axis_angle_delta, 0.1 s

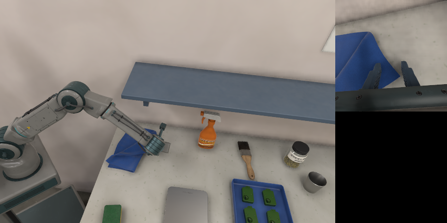R 620 -296 904, 48 43 -77, 63 -78 -5, 40. Camera 138 -886 1811, 49 56 -67, 78 -62 6

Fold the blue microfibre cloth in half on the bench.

position: 0.1 -0.1 -0.9; rotation: -0.42 -0.63 -0.66 0.3
